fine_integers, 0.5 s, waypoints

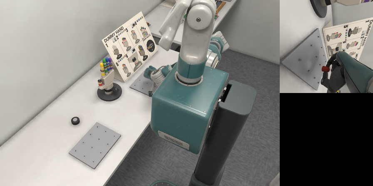R 389 -492 813, -5 -71 -70, 100 -8 1, 4, tips 18 33 106, 18 60 108, 6 43 66, -10 41 58, -21 40 53. Base. Camera -84 516 1809, 35 -61 -71, -87 -50 0
38936,-49176,81334,18320,16876,-7613,409,1837,3259,10618,1832,5987,10804,631,4348,6579,-972,4091,5848,-2124,4020,5275,0,0,0

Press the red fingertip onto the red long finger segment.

41091,-43288,86672,18182,16929,-7563,0,1735,3559,10419,1928,5511,10561,632,4448,6270,-970,4194,5638,-2138,4170,5106,-1,-2,-4
